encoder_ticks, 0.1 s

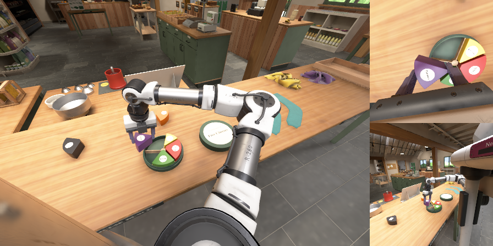R joints 14 100 -85 117 -76 85 60, 528 326 114, -6 9 -99, 68 -73 -11, 72. Torso joints 641. Base. Head 21 45. Camera 246 29 574, 66 25 -71, 36 -93 0
2207,3188,1086,3378,1183,3010,2736,72,641,0,0,2048,2286,2561

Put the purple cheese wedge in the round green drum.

2273,3160,1088,3445,1182,3010,2633,64,641,0,0,2048,2286,2561
